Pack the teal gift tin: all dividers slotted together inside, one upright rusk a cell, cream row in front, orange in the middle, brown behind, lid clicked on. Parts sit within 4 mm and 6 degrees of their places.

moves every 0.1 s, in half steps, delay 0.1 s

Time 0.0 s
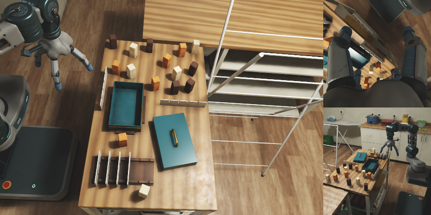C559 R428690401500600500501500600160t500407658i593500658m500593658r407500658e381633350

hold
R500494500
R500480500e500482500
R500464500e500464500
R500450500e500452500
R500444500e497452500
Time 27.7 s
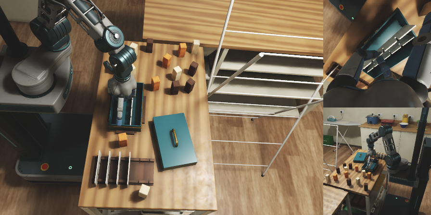C559 R480730393495600500600505499000t500491658i627500635m500508657r373500635e434623425

hold
R500504500
R500510500499500502500
R500512500
R502512501
R500508500
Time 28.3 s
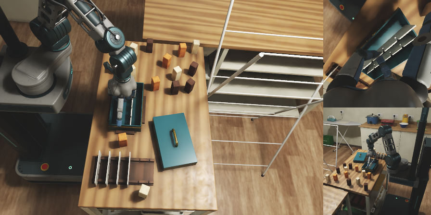C559 R480732393494600500600506499000t500491658i627500635m500508657r373500635e435624425

R500504500
hold
hold
R500510500
R500520500
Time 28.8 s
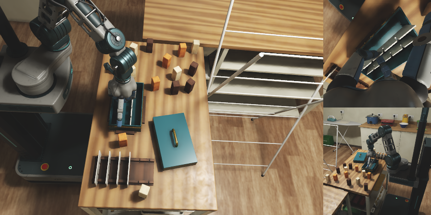C559 R480733393494600500600506499000t500491658i627500635m500508657r373500635e436624425

R500530500
R500534500e515518489
R500530500e511518491
R500520500
R500510500
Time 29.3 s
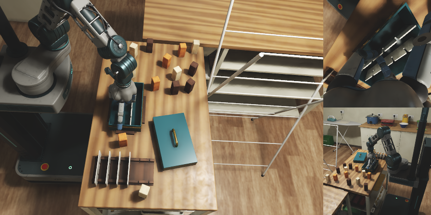C559 R480740393494600500600506499000t500491658i627500635m500508657r373500635e439627423

hold
Rt500502498m500496497
Rt500502497m500495496
Rt500504496m500494496
R500502500502500501500t500502498m500497498
R498498499t500501501m500500501
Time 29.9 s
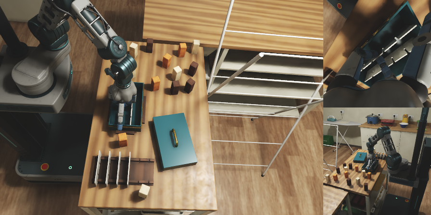C559 R480741393494600500600506499000t500490656i627500635m500508656r373500635e439627422

Rt500498501m500502501
R500498500t500497501m500504501
R500484500t500492500i499500501m500508500r501500501
R500458500i498500502m500509500
R494442481m500506501r502500502
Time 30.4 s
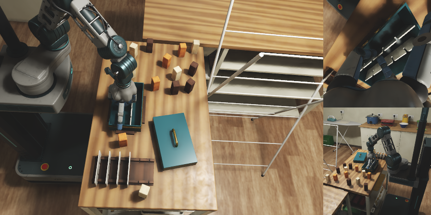C559 R480739393494600500600506499010t500485658i627500635m500514657r374500636e439627422

R488444449500500497500t500499500i498500502
R480460419
R474476402
R472488398501500498500
R472494396500500497500
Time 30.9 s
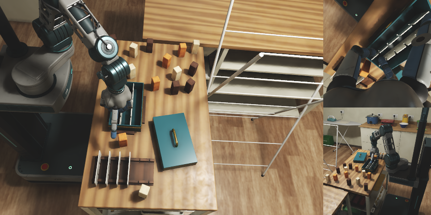C559 R476728376495600500600505500017t500482658i625500638m500518658r375500637e435623420

R470498394
R472500396498502499500e511518444
R472502396500502497500
R472502396
R472502396500500497500
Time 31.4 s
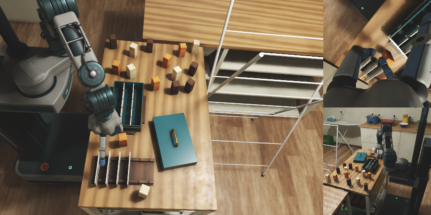C559 R468727349498600501600502499017t500482658i625500638m500518658r375500638e438627405

R474504397
R473510404498500496500
R477516419
R486516445
R493512475
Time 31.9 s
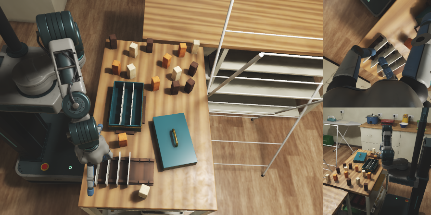C559 R462730325500600501600500499017t500482658i624500638m500518658r375500638e441632387

hold
hold
hold
hold
R504522495500502500500t500501500m500499500
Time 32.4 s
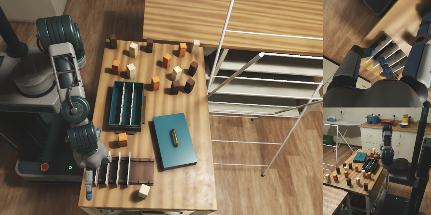C559 R462731323500600500600500499017t500482658i624500638m500518658r375500638e441633384

R506542492
R505548494e505528484
R502538497e501522491
R500522503
R500510500
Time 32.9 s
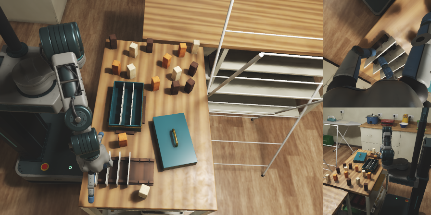C559 R462740322500600500600500498015t500483658i624500638m500517658r375500638e442638381

R500504500
hold
hold
Rt500509499i503500497m500492499r498500498
hold
Rm500492498
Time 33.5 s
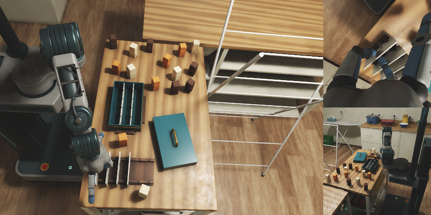C559 R462741322500600500600500498013t500485658i625500637m500516658r375500637e442638380

Rm500493497
Rt500502500i501500499m500491496
Rt500503499m500489495
Rt500505498m500489494
Rt500506497i501500499m500488493
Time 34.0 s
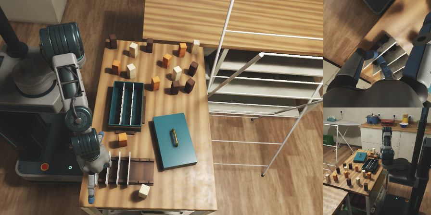C559 R462741322500600500600500498000t500490658i628500634m500509656r374500636e442638380

Rt500508495m500487492
Rt500509494
hold
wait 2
R500472500
R502444501498498499500
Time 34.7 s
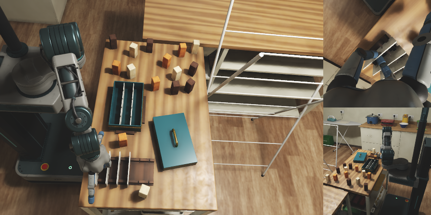C559 R462741322500600500600500498000t500491657i628500634m500508656r374500636e442638380

R503430510497486500500
R505436524497472500500
R510448537498464499500
R514458549498464499500
R517470559499464502500
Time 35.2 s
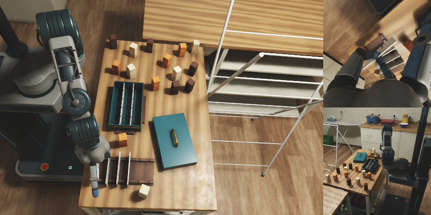C559 R464726326501600498599499515000t500491657i628500634m500508656r374500636e440631389

R519478563499462502500
R519484566498462499500
R518488567498464499500
R518492567498464499500
R519494566498464499500
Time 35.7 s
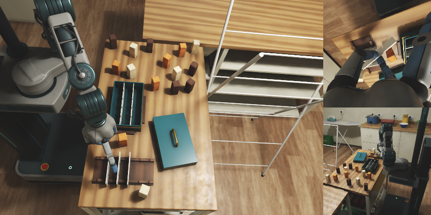C559 R468720343502600496588500547000t500491657i628500634m500508656r374500636e437625404

R519496566500464500500
R519498569500464500500
R519498569498464499500
R519500569500464497500
R518500567500464497500
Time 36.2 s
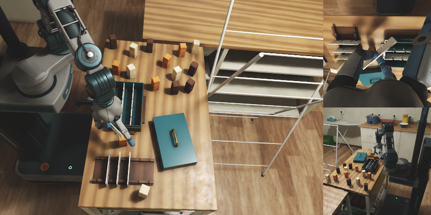C559 R473719360504600496568500573000t500491657i628500634m500508656r374500636e432622415

R519500566500464497500
R519500566500464497500e478500531
R519500566500462497500
R518502567501462498500
R519502569500464497500
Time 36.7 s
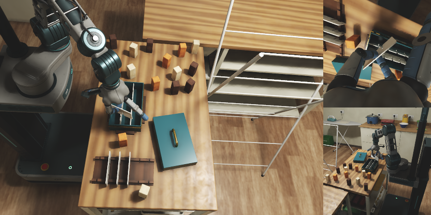C559 R478719378508600497540500592000t500491657i628500634m500508656r374500636e427621424

R519504569500464497500
R518506567500464497500
R518512560501466498500
R517516555501472498500
R510512534500484500500
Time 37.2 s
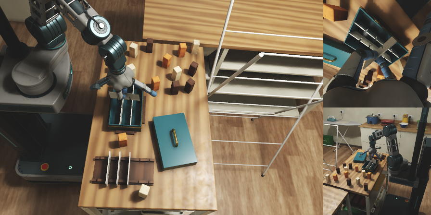C559 R483721395510599500508500600000t500491657i628500634m500508656r374500636e424620430

R502508514500494500500
hold
hold
hold
R502502497496500499500
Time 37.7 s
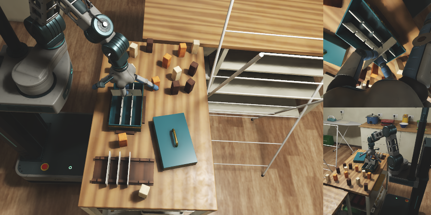C559 R484723400511599500501499600000t500491657i628500634m500508656r374500636e424621431

R505508496491500499500
R506518499493500500500
R500522500
R496516499
R491508499
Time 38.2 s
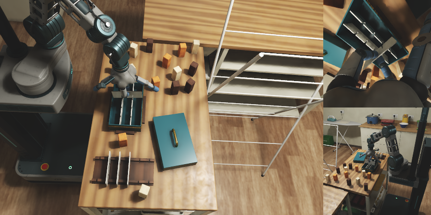C559 R485726399511599496501504600000t500491657i628500634m500508656r374500636e426621431

R497506500498500506500
R504508501499500512500
R510510500501500516500
R508510499501500516500
R507508500
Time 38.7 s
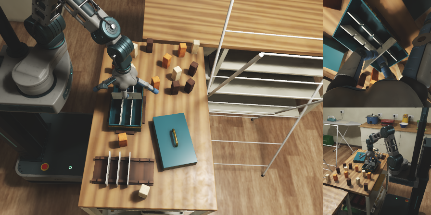C559 R485729399504600496501504600000t500491657i628500634m500508656r374500636e430623430

R504508501
hold
R501502498
hold
hold
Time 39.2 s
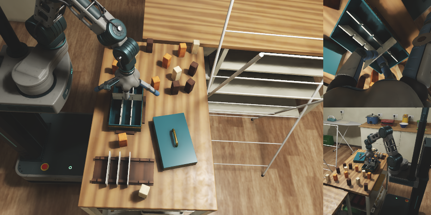C559 R486730399500600496501504600000t500491657i628500634m500508656r374500636e433624429

hold
R500514500
R500530500499500502500
R500544500
R500546500
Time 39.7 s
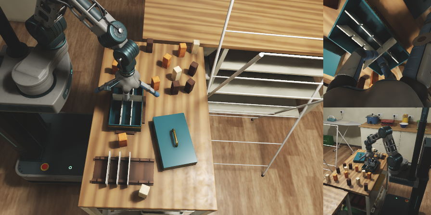C559 R486733399500600496501504600000t500491657i628500634m500508656r374500636e435625428

R500536500
R500522500e505512496
hold
hold
R500500500
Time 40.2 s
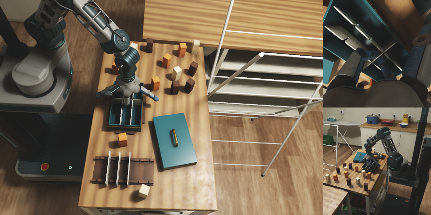C559 R486741399499600496501504600000t500491657i628500634m500508656r374500636e438628427

hold
hold
R500498500t500501500m500499499
Rt500499500m500499500
R500496500t500498500m500502500
R500492500t500496500m500504500
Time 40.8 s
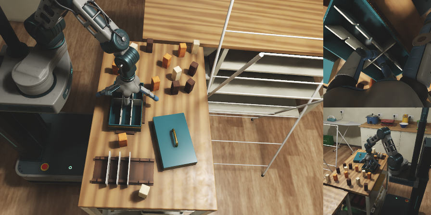C559 R486741399499600496501504600001t500489657i628500634m500509657r374500636e438628427

R500470500t500495500i499500501m500506500r501500501
R500448497500504500500t500495500i497500503m500506500
R497442483500516500500m500505501r502500502
R495450466502528501500i497500503
R492464450502534501500
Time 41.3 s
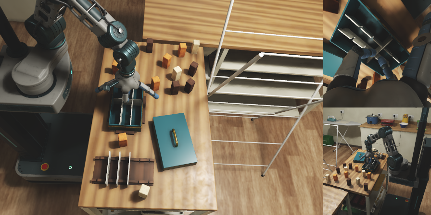C559 R485731397499600496508504600013t500484657i626500636m500516657r375500637e434625428

R491474441502536501500
R489484437503538500500
R488488435501538498500
R488492435500536500500
R488494435500536500500
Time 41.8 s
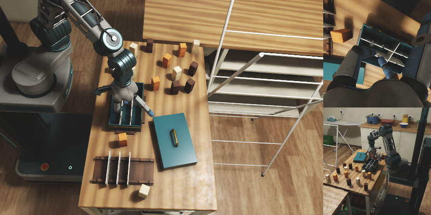C559 R483725382499600498541503591014t500483657i625500638m500517657r376500638e434624423

R488496435500536500500
R488498435500536500500
R488500435501536498500
R488500435501536498500e511512461
R488500435500536500500e509516464
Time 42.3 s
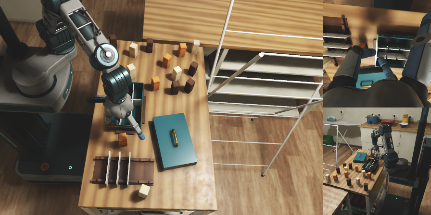C559 R480724365498600499568502573014t500483657i625500638m500517657r376500638e438625414

R487500436500536500500
R488500435500536500500
R488502435501536498500
R488502435500536497500
R488502435498536499500
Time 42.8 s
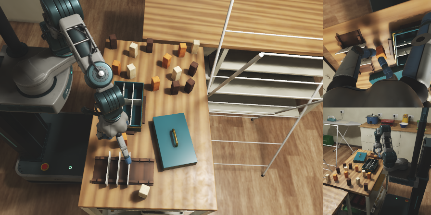C559 R476725348499600500588501547014t500483657i624500638m500517657r376500638e441628403

R488504435498536499500
R488506435500536500500
R487510436500536500500
R489514437498536499500
R490522443500534497500
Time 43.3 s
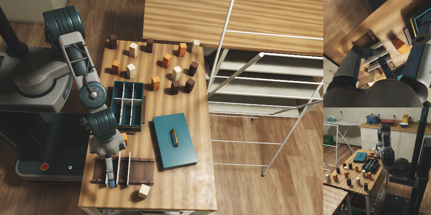C559 R473726331499600501599501516014t500483657i624500638m500517657r376500638e445632391

R492528453500528497500
R494522471498516499500
R497512490
hold
R500500500500500500500
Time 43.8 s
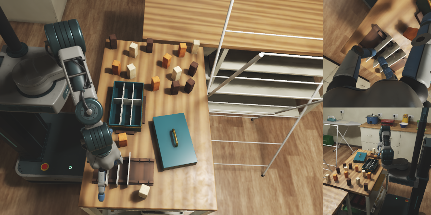C559 R472731323500600500600500499014t500483657i624500638m500517657r376500638e446636383

hold
hold
hold
R503522500
R504542498
R502546497
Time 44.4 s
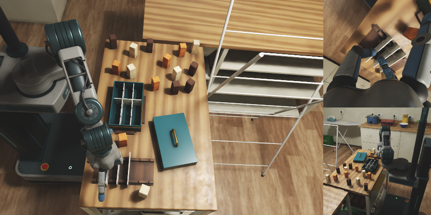C559 R472732322500600500600500499014t500483657i624500638m500517657r376500638e446636382

R501536498498502499500
R500522500
R499510502e498510499
Re496508505
hold
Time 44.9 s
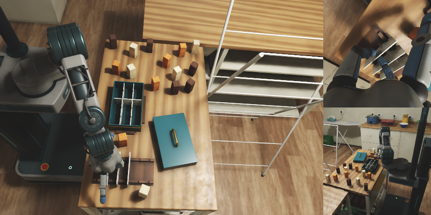C559 R473741322500600500600500498014t500483657i624500638m500517657r376500638e447640380

hold
hold
R500500500
Rt500509500i503500497m500493499r498500498
hold
Rm500493499
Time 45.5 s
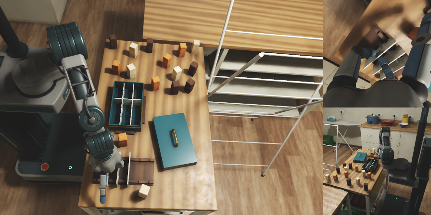C559 R473741322500600500600500498012t500485657i625500637m500516657r375500637e447640380

Rm500493498
Rt500502499m500491497
Rt500503498m500490496
Rt500504497m500489495
Rt500506496m500487493
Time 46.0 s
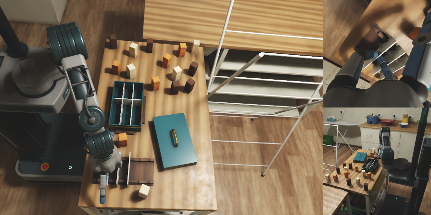C559 R472741322500600500600500498000t500490658i627500635m500509657r374500636e447640380

Rt500507495
Rt500509494m500488493
hold
hold
R500472500
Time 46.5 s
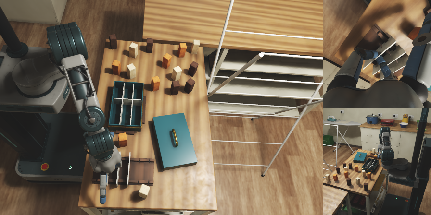C559 R473741322500600500600500498000t500490656i627500635m500507656r374500636e447640380

R500444500500498500500
R501434506500484500500
R503442517499472502500
R506452529497464500500
R507460542497464500500
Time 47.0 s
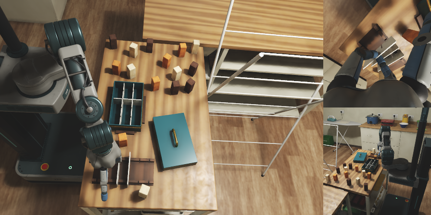C559 R473729324500600499600500509000t500490656i627500635m500507656r374500636e446635385

R508470550498464499500
R510476554498464499500
R509482556498464499500
R510486557499462502500
R510492557499462502500
